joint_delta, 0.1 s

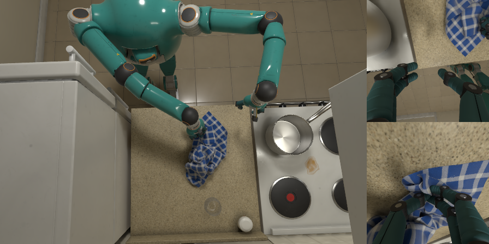R joints 126 -7 -103 32 -59 65 111, 528 256 18, 18 20 -96, -64 77 4, 0, tips 0 -3 144, 12 11 144, -12 4 147. L joints 103 102 -73 94 -73 98 -83, 438 468 149, 0 -1 -100, -19 -98 1, 40, tips 0 29 145, 12 -28 146, -12 -28 146. Torso joints 441. Camera 684 184 1152, -19 0 -98, 4 100 -1

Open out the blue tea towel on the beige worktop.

R515502495511497516510500t500526483i500485493m500475486 L500500500500500500500501t500501500i500500500m500500500
